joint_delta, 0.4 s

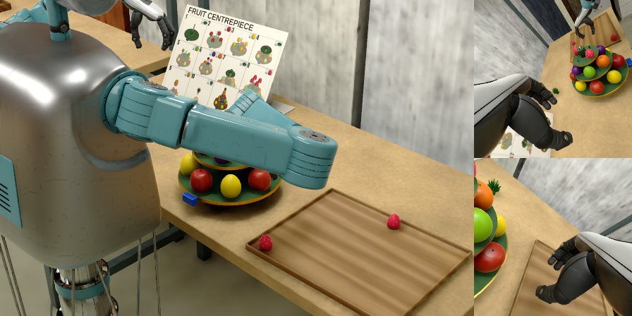R joints 68 61 -84 131 33 -84 90, 423 -253 1008, 0 0 -100, 96 -28 0, 42, tips 15 18 124, 21 75 125, 4 75 125. L joints 65 54 -36 107 90 -87 -13, 458 239 1184, 0 0 -100, -53 85 0, 55, tips 15 -12 124, 21 -81 125, 4 -82 125. Torso joints 404. Base. Camera -697 -1177 1897, 62 60 -51, 69 -73 -2

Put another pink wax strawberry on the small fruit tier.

R450497461513442411675501t500500500i500500500 L502500500500501499501501t499500500i500500500m500501500 T499 B500500500
